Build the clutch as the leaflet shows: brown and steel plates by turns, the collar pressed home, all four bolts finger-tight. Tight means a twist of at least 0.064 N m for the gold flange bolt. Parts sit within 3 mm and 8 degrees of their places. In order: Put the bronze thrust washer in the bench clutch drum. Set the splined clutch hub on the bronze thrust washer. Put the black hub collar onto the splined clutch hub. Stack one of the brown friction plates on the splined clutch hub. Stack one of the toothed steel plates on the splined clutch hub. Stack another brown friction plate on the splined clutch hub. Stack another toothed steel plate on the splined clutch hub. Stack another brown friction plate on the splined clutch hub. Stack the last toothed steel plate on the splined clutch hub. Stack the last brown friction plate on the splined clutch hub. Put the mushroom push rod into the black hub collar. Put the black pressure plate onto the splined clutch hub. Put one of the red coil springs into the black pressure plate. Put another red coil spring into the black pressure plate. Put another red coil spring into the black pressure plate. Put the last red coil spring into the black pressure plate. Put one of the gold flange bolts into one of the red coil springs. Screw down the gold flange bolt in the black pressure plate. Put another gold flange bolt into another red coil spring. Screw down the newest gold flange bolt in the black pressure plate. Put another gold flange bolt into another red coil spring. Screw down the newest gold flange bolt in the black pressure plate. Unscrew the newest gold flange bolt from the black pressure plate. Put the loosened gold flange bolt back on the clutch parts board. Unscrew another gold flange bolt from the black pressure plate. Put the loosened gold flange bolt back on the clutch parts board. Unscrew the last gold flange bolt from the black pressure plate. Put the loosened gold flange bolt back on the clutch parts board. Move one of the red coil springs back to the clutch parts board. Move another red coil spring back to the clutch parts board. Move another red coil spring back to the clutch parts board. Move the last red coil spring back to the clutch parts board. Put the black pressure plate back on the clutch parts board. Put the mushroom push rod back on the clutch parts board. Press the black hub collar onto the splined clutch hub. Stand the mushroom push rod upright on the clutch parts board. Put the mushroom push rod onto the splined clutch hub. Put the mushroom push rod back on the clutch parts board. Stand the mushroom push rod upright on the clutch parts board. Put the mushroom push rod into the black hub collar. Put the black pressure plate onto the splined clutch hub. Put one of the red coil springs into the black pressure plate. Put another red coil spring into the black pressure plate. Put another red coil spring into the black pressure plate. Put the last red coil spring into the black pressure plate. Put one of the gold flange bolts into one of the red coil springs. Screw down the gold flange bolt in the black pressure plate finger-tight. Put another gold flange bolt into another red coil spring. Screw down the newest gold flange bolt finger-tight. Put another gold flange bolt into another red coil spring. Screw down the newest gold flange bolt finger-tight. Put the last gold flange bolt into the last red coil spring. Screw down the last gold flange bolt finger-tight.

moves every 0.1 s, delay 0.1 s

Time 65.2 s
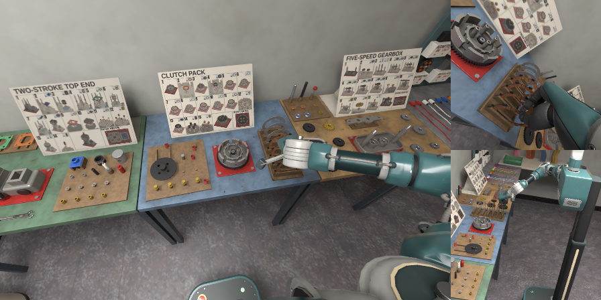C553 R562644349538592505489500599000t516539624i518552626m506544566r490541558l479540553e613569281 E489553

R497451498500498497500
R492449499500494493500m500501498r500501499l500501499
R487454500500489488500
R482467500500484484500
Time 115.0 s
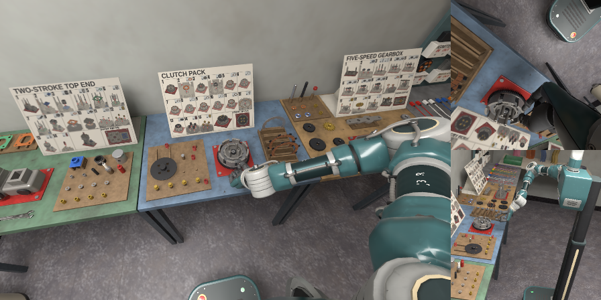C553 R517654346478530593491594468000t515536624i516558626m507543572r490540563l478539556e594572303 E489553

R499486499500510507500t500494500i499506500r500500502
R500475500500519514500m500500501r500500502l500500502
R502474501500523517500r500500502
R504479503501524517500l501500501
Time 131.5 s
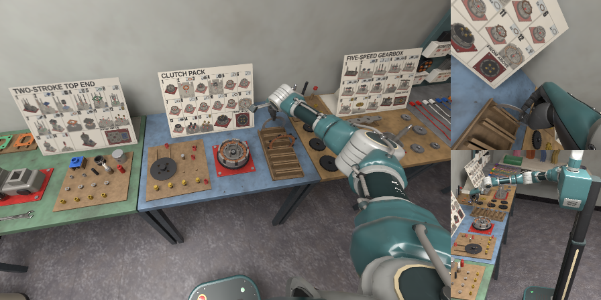C553 R558652408526597503489500599000t515540625i516556626m507544574r490540566l478539559e580586307 E489553

Rt500503499i500498499
Rt501507497i501494497m500500498r500500499l501500499
Rt501511495i502490495m500500497r500500497l501500497
Rm500500497
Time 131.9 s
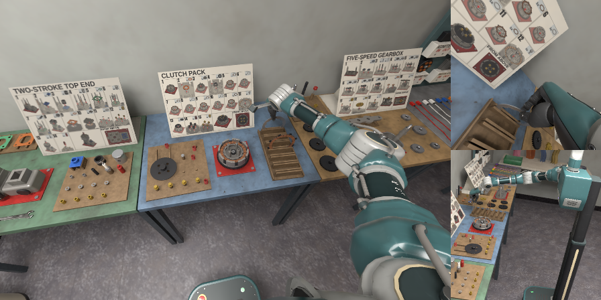C553 R558652408526597503489500599000t515541625i516554626m507544573r490540565l479539559e580586307 E489553

R499491498t501511496i502489496m500500497r500500497l501500497
R499478498t501510497m500500497r500500497l501500498
R498464498500499499500m500500497r500500497l500500498
R497454496500498498500m500500497r500500497l500500498
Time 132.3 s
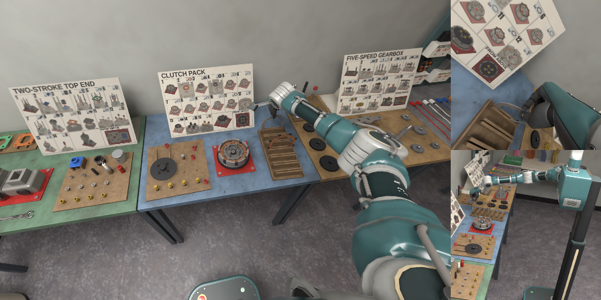C553 R558648408526597503489500599000t515542624i517554626m507544570r490540562l479539556e581584307 E489553

R493452492500493494500
R488459486501486488500m500500497r500501497l500501498
R483474482501481484500
R482489480501479482500m500500497l500501498
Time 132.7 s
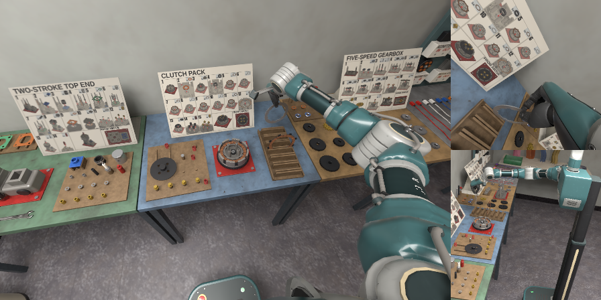C553 R555628405537592509474501597000t515542624i517554626m507544566r491540558l479540553e588577306 E489553

R481500479500478481500r499501499e506494498
R482505479500478481500
R482506479501478481500m500501499r499501499l500501499
R482507478501478481500
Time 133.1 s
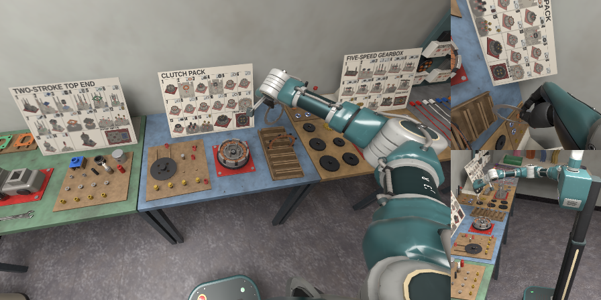C553 R548627397556579525446512583000t515542624i517554626m507544564r490541557l478541551e590575305 E489553

R482507478501478481500
R483507478501478481500r500502499
R483507478501478481500
R483506478501478481500
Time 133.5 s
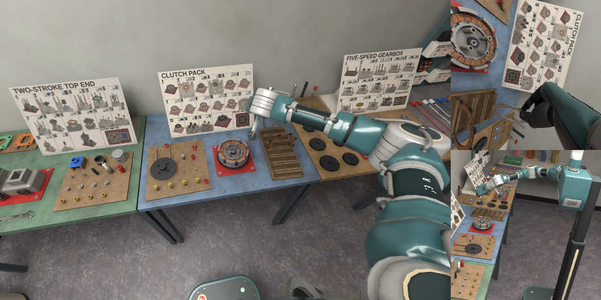C553 R542630390564563544429527565000t515542624i517554626m507545563r490542556l478542551e591576304 E489553

R484507478501477481500
R484507478501477481500
R485507479501478481500
R485506479501478481500e501495501
